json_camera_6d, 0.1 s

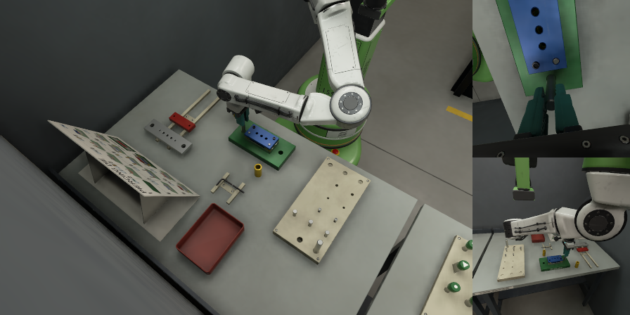R 22 -133 1146, 6 53 85, -61 69 -38, 15. Base. Camera 993, -6 -53 -85
{"arm": {"position": [0.022, -0.133, 1.146], "rotation": [0.788, 0.495, -0.366, -0.613, 0.692, -0.382], "gripper": 0.015}, "base": [0.000, 0.000, 0.000]}

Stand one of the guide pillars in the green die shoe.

{"arm": {"position": [0.023, -0.132, 1.146], "rotation": [0.787, 0.493, -0.369, -0.613, 0.691, -0.383], "gripper": 0.030}, "base": [0.000, 0.000, 0.000]}
